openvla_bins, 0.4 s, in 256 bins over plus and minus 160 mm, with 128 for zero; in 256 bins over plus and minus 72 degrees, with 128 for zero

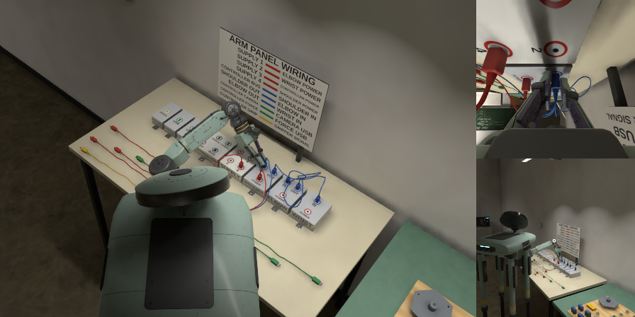R 96 6 2028, 51 83 24, 64 -55 54, 16. Base. Camera 1586, 6 -67 -74

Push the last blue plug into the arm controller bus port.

128 128 128 128 128 128 61 128 128 128
